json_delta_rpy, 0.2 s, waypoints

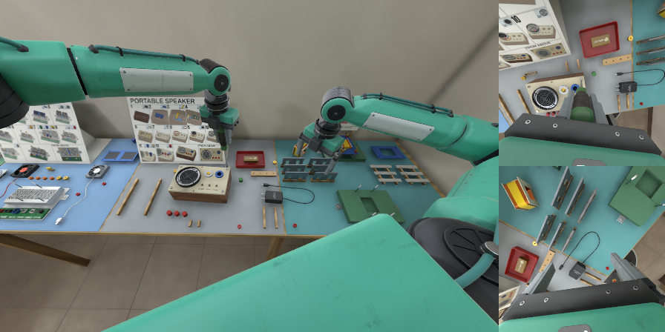R 425 -373 185, 0 0 -100, -94 -34 0, 110. L 585 -101 232, 3 -2 -100, -68 -73 0, 29. Base. Head -20 49. Camera 129 -30 610, 62 -23 -75, -34 -94 0

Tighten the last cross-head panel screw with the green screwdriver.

{"right": {"position": {"x": -0.2, "y": 0.0, "z": -0.1}}, "left": {"position": {"x": 0.2, "y": 2.1, "z": 0.0}, "rotation": {"roll": 0.1, "pitch": 0.0, "yaw": 29.0}, "grip": 0.00}, "base": {"forward": 0.1, "left": 0.0, "turn_left": 0.0}, "head": {"pan": -0.1, "tilt": 0.0}}
